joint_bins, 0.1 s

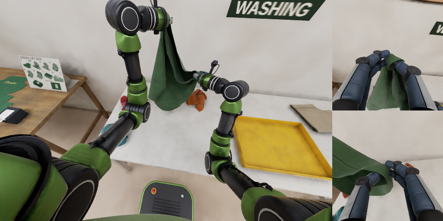R joints -3 25 128 47 -83 92, 660 -96 423, 91 17 -38, 11 -98 -16, 0, tips 0 -5 146, 12 3 147, -12 4 147. L joints -6 57 118 35 -97 96, 701 112 642, 97 0 -25, 0 -100 0, 0, tips 0 5 146, 12 -4 147, -12 -3 147. Torso joints 571. Base. Head 8 52. Camera 110 11 790, 61 9 -79, 14 -99 0

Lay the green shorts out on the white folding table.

133 133 129 131 122 129 0 128 128 128 128 128 128 128 128 128 130 127 130 133 124 130 1 128 128 128 128 128 128 128 128 128 128 128 128 128 128 128
